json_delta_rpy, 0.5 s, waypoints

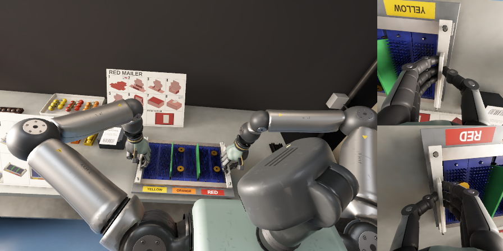R 468 -64 49, 1 11 -99, 1 99 11, 2, tips 0 -11 144, 23 9 146, 0 9 146, -23 9 146. L 475 331 48, 0 -9 -100, 1 100 -9, 2, tips 0 11 144, 23 -9 146, 0 -9 146, -23 -9 147. Base. Camera -83 214 806, 73 -9 -68, -2 -99 11

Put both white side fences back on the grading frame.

{"right": {"position": {"x": 3.3, "y": 2.2, "z": 25.9}, "rotation": {"roll": -0.2, "pitch": 0.4, "yaw": 2.1}, "grip": 0.06, "thumb": {"thumb_x": 0.0, "thumb_y": -4.1, "thumb_z": -0.5}, "index": {"index_x": 0.0, "index_y": 3.7, "index_z": -0.4}, "middle": {"middle_x": 0.0, "middle_y": 3.7, "middle_z": -0.6}, "ring": {"ring_x": 0.0, "ring_y": 3.6, "ring_z": -0.6}}, "left": {"position": {"x": 5.2, "y": -9.0, "z": 27.2}, "rotation": {"roll": 0.2, "pitch": -0.2, "yaw": -4.2}, "grip": 0.07, "thumb": {"thumb_x": 0.0, "thumb_y": 4.1, "thumb_z": -0.6}, "index": {"index_x": 0.0, "index_y": -3.7, "index_z": -0.8}, "middle": {"middle_x": 0.0, "middle_y": -3.6, "middle_z": -0.8}, "ring": {"ring_x": 0.0, "ring_y": -4.6, "ring_z": -0.7}}, "base": {"forward": -0.1, "left": 0.0, "turn_left": 0.0}}
